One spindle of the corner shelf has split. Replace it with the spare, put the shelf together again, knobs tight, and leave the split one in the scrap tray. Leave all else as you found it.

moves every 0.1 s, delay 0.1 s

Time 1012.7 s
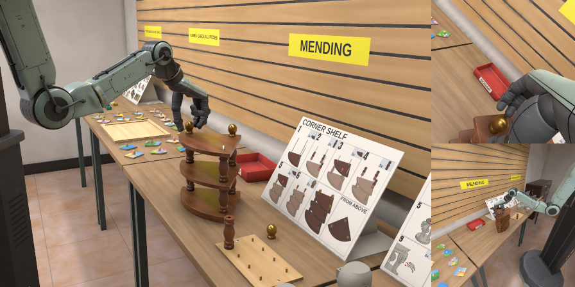C517 R477584573500600501580500560046t519523649i531588650m508588650r487549580e400553491

R499500501500532500500
R499501501499533500500
R500501500499535500500
R500500501499536500500
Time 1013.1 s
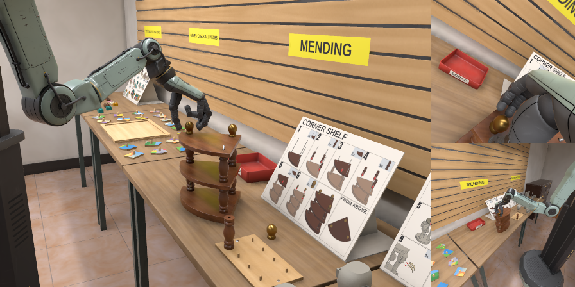C517 R477584573500600501599500514046t519523649i531588650m508588650r487549580e400552497

R500500501499536500500
R500499501498536500500
R500499501498536501500
R500499501499531501500
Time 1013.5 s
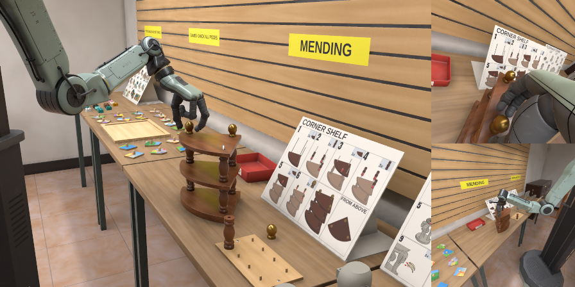C517 R478584573501600501591500460046t519523649i531588650m508588650r487549580e405547509

R500499500499523501500
R500499500499514501500
hold
R500500499499501500500
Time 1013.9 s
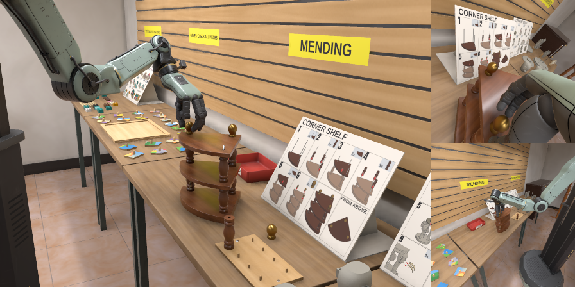C517 R478584574501600500571500429046t519523649i531588650m508588650r487549580e410542519

hold
Rt500501500
Rt500504500i500497500m500496500
Rt500508500i500493500m500493500
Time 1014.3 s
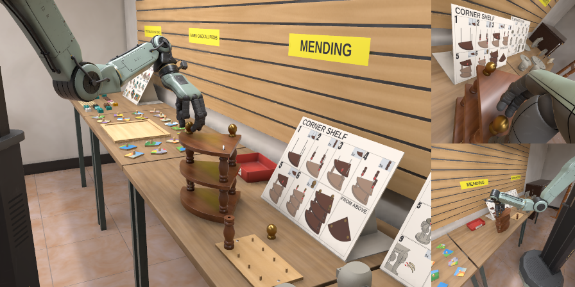C517 R478584573501600500570499429045t519524649i531588650m508588650r487549580e410542519

Rt500510500i500490500m500490500
Rt500510500i500490500m500495500
Rt500504500i500496500m500495500
Rm500499500
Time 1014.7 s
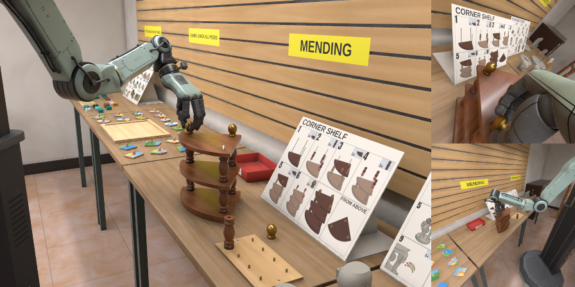C517 R478584573501600500570499429025t519534649i531577650m508579650r487549580e410542519

R500500500t501511497i499496499m500495498r500500498
Rt502524492i498489497m499490496r500500496
Rt504532488i498485495m499486494
Rt503529488i498487495r500500496
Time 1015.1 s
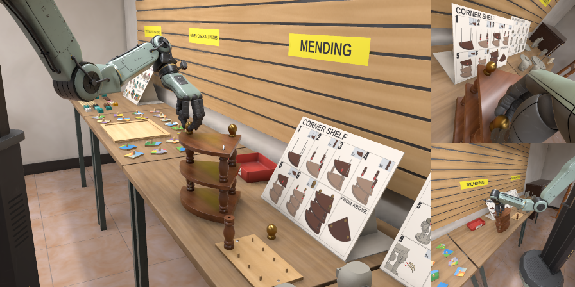C517 R478584574501600500570499429019t520537648i530575649m508576649r487549577e410542519

Rt503529489i498486496m500486495r500500497
Rt503528490i498487496m500487495r500500497
Rt503527490r500501497
Rt502524492i499489497m500489496r500501497
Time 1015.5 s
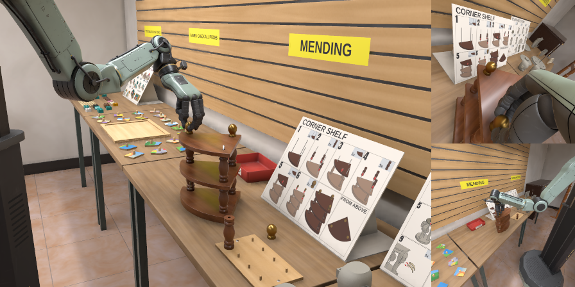C517 R478584574501600499570499429019t520537648i530574649m508575649r487549573e410542519

Rt502519494i499492497m500492497r500501497
R500499500500498500500t501516496i499494498m500493498r500501497
R500499500500494500500t501513496i499495498m500494498
R501499500501489500500t500512497i499495499m500495498r500501498
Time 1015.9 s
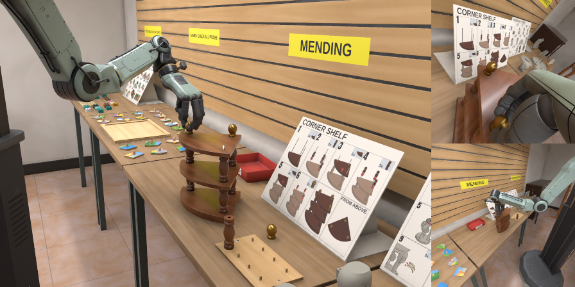C517 R478584574501600499572499430019t520537648i531575649m508576649r487550569e410542519

R500499500501484500500t500511497i499496499r500501499
R500499500500482500500t501512497
R501500500500482500500i499495499
R501500500500482500500
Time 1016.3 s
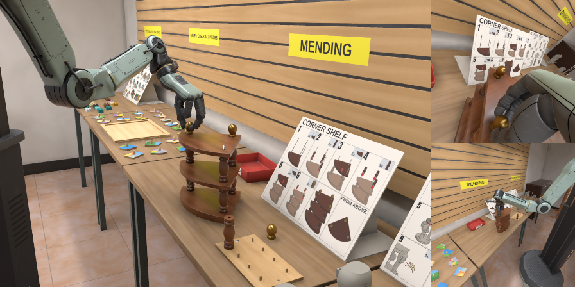C517 R478584574500600500587500450020t520536648i531575650m508576649r487551568e407545514

R500500500500482500500
R501500500501482500500
R501500500501483500500t500511497i499496498m500496498
R500500500500483499500
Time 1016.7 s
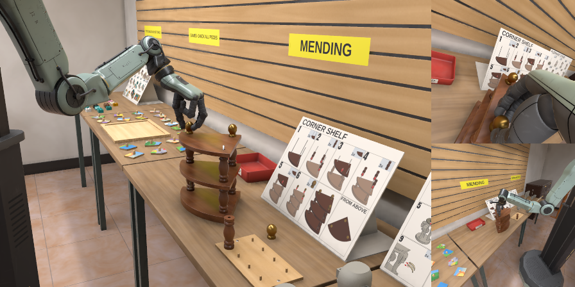C517 R478584573500600500597500476020t520536649i531574650m508575649r487551568e404548507

R501500500500482499500t500510497i500497499m500496499
R501500500501482500500t500514496i499495499m500495498
R500500499501482500500t501519494i499493498m500493497
R500500500500482500500m499492497
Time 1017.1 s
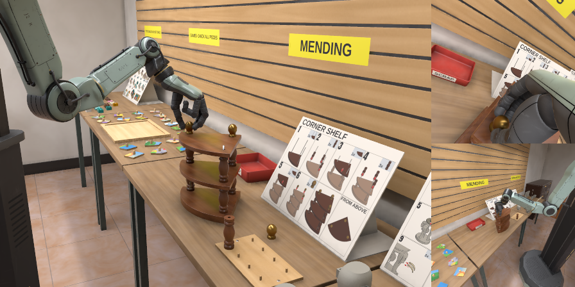C517 R477584573500600500600500503020t519536648i530574649m508575649r487551568e401551500

R501499500500482500500t501519494i499492497
R501499500501482500500i499492498
R501499500501483500500t501520494
R501500500500483500500
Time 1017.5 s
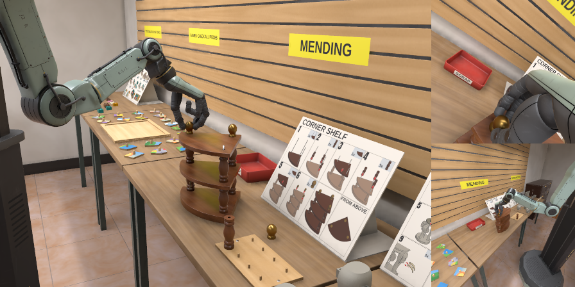C517 R477584573500600500595500531019t520536648i531574649m507575649r487551568e400552495

R501500500500482500500
R501500500500482500500t501518495i499493498
R501500499501482500500t501517495i499494498m501494498
R501500499501482501500t500516496
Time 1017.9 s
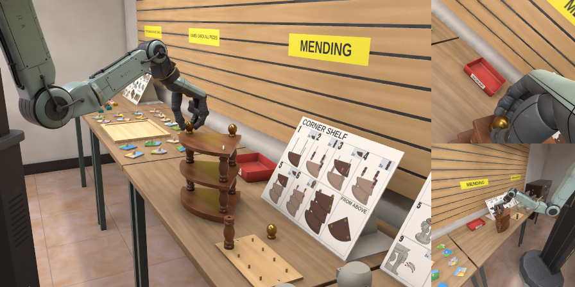C517 R477584573501600500583499556019t520536648i531574650m507575649r487551568e399553492

R501500500500482501500t500515496i499495498m500495498
R501500500500482500500t500514496
R501500500500482500500t500513497
R501500500500482500500i499495499m500496499
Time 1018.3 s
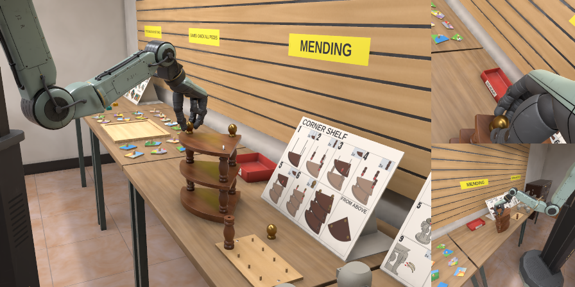C517 R477584573501600501564499577020t520536648i531574649m508575649r487551568e401553491

R501500500500482501500t500514496m500495498
R501500500500482501500
R502501500500482500500t499512496m500495498
R502500500500482500500t499511497i499495499m500496499
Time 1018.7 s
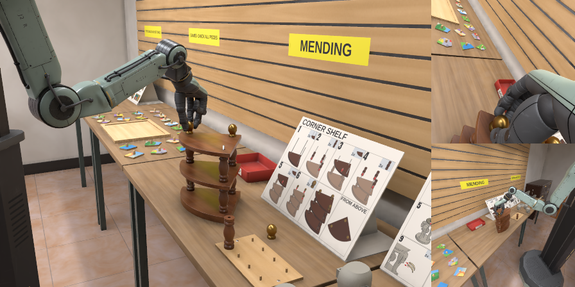C517 R477584573500600500540499592020t520536649i531575650m508575649r487551568e405552492

R501500500500483501500t498510497i499496499
R501500500500482501500t499512497
R501500500500482501500i499495498
R501500500499482501500t498511497
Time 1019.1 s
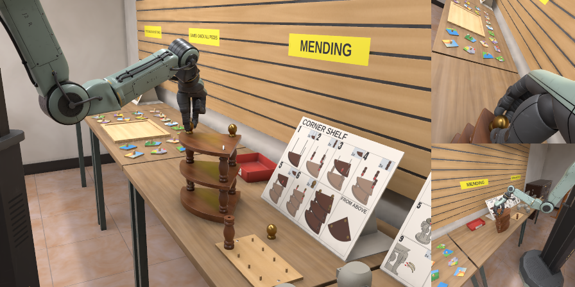C517 R477584573500600501514499599020t520536648i531575650m508575650r487551568e410550494

R501500500499482500500
R501501500500482500500
R501501500500482501500t498512497m500495498
R501500500499482501500t499513497
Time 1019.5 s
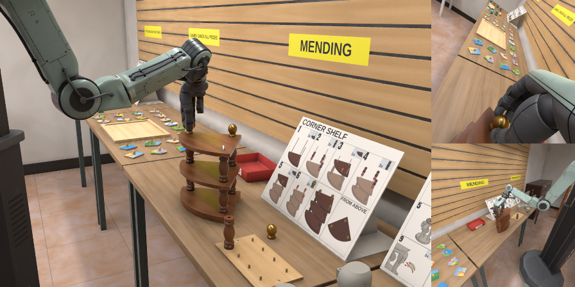C517 R477584573501600501486499599020t520536648i531575649m508575650r487551568e416548496

R501500500499482501500
R501500501499482501500
R501500501500482501500
R501500500500482500500t498511497
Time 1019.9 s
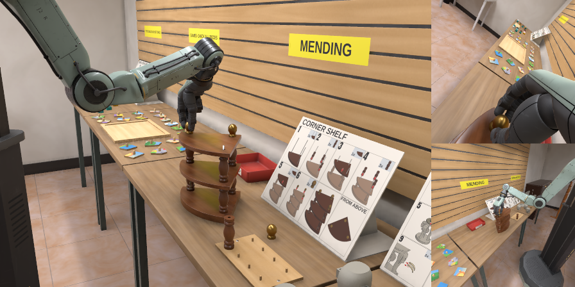C517 R478584573500600501459499591020t520537649i531575650m508575650r487551568e423544501

R501500501499482500500t498510497m500496498
R500500501499482501500t498509497
R500500500499482501500i499495499
R500500500499482500500t498511497
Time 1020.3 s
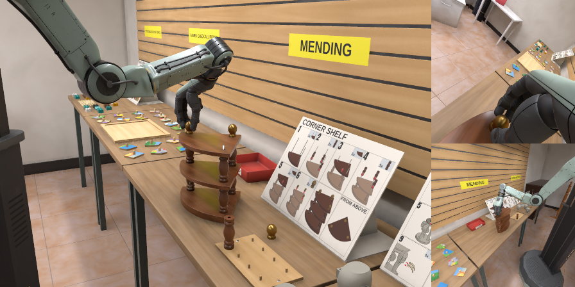C517 R478584573500600501436499577020t520537648i531575650m508576649r487551568e430540505

R500500501499482500500t499514496i499493498m500493498
R500500501499484501500t499515496i499492498
R500500501500488501500
R500500501500492500500
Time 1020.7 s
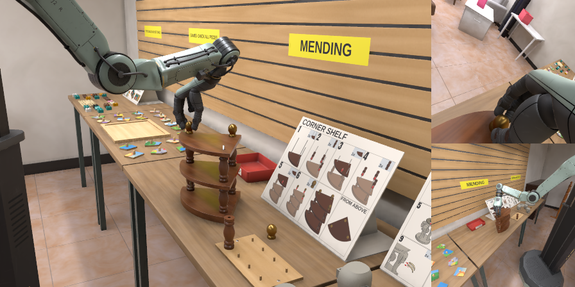C517 R478584573500600501419499558019t519537648i531575650m508576650r487551568e435535510

Rt499513496i498494498
Rt499511497m500494498
Rt499510497i499495498m500495498
Rt499509498i499496499
Rt500504499i500498499m500498499
R499501501t500501500i499500500m500500501
Rt500499500m500501500
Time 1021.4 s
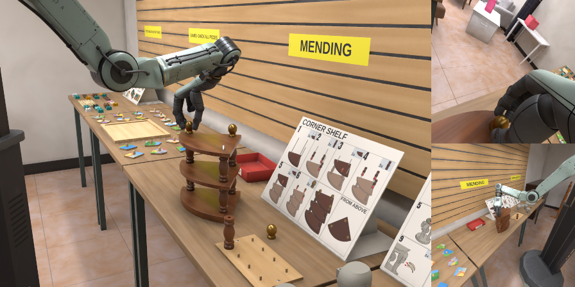C517 R478584573500600501416500554021t520536649i531575650m508576650r487551568e436534511

Ri500501500
R499500501499505501500i500501500m500501500
R499500501499513501500t500499500i500502500m500502500
R500500500500522500500t500496499i500505500m500505500r500499501
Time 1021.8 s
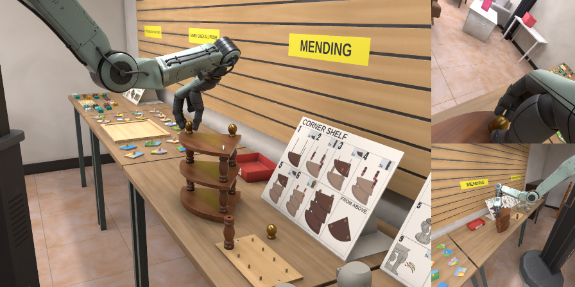C517 R478584573499600500419500559024t519534649i531577650m508577650r487551568e436534511

R499500499500530500500t500491499i500508500m500509500r500498506
R499500499500535500500t500490500i500510500m500509500r500497508
R500500499500536499500t500493500r500498508
R500500500500536499500t500498500m500503500r500499506
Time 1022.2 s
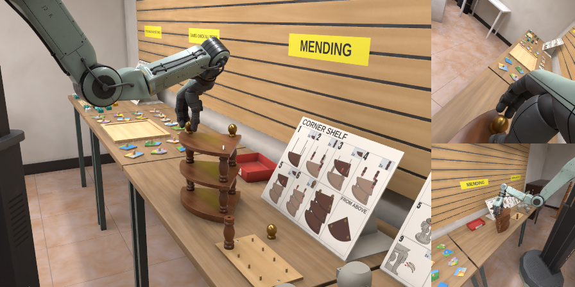C517 R478584573499600500455500589043t519525648i531586650m508586650r487548574e427542503

R500501500501536500500r500500504
R499501500501536500500
R499500500500536499500
R499500500500535499500
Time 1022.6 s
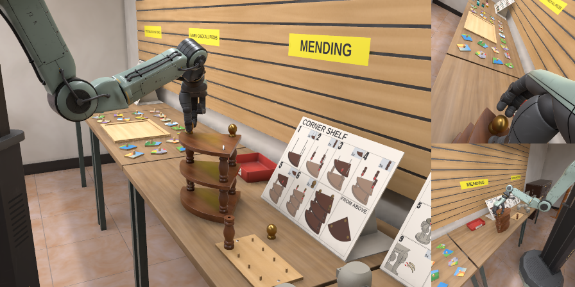C517 R478584573499600500510500600045t519524648i531588650m508588650r487548579e414549496

R499501500500533499500
R499500501500532499500
R500500501500532499500
R500500500499532500500
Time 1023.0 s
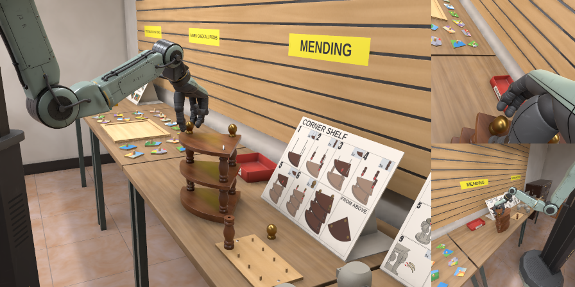C517 R477584574500600501558499582045t519524648i531588650m508588650r487548579e403552491

R499500500499531500500
R500501500499531499500
R500501500499532499500
R500501501499532500500
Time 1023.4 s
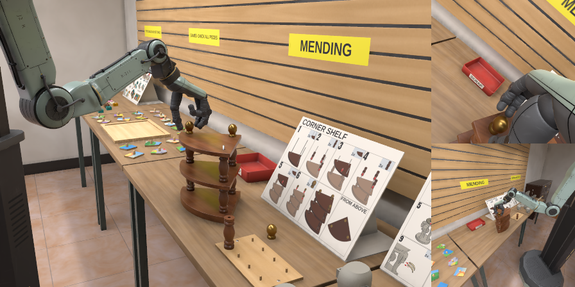C517 R478584573500600501589500545045t519524648i531588650m508588650r487548579e400553492

R500501501499533500500
R500500500499535500500
R500500500499536500500
R500499501499536500500
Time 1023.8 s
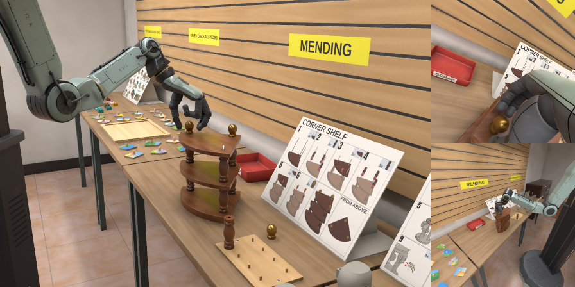C517 R478584573500600501600500493045t519524648i531588650m508588650r487548579e401551500

R499499500499536500500
R500500500499536501500
R500500500499531501500
R499500500498523501500
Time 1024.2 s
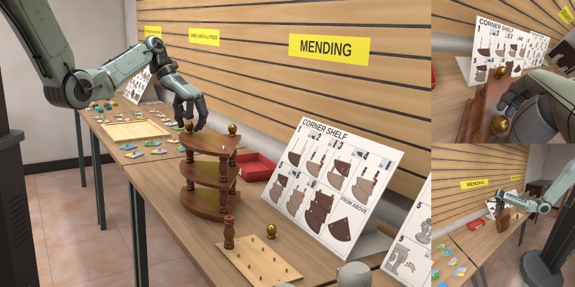C517 R478584573501600501582500442045t519524648i531588650m508588650r487548579e407546513

R499500500498514501500
hold
R500499500500501500500
hold
